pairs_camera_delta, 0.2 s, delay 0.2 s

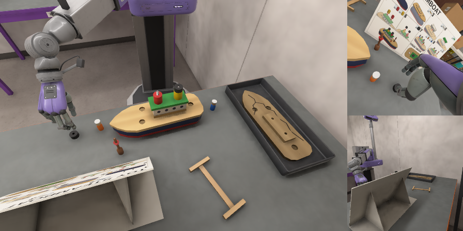R -338 14 596, -1 61 79, 16 78 -61, 41, tips 14 19 122, 23 75 123, 6 75 122, -8 31 78, -18 32 70. Base. Camera 574, 1 -62 -79

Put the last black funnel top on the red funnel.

position x=-27 y=+38 z=+37 rotation rx=-0.1 ry=-4.9 rz=-6.4 grip=+1 thumb thumb_x=+0 thumb_y=+0 thumb_z=+0 index index_x=+0 index_y=+0 index_z=+0 middle middle_x=+0 middle_y=+0 middle_z=+0 ring ring_x=+0 ring_y=+0 ring_z=+0 little little_x=+0 little_y=+0 little_z=+0 | base forward=+0 left=+0 turn_left=+0.0
